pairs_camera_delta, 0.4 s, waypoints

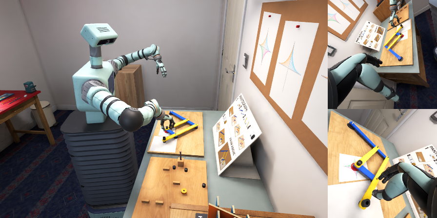R 21 115 1139, 4 88 47, 85 -28 45, 29, tips 13 18 104, 18 60 105, 3 60 105. L -24 -276 1521, 5 88 47, -57 -36 74, 81, tips 13 10 103, 18 -89 104, 3 -90 105. Base. Camera 734, -5 -88 -46

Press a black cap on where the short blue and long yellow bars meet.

R: position x=+6 y=+44 z=-95 rotation rx=+1.0 ry=+24.4 rz=+13.1 grip=+1 thumb thumb_x=+0 thumb_y=+0 thumb_z=+0 index index_x=+0 index_y=+0 index_z=+0 middle middle_x=+0 middle_y=+0 middle_z=-1 | L: position x=+0 y=+0 z=+0 rotation rx=+0.0 ry=+0.0 rz=+0.0 | base forward=+0 left=+0 turn_left=+0.0
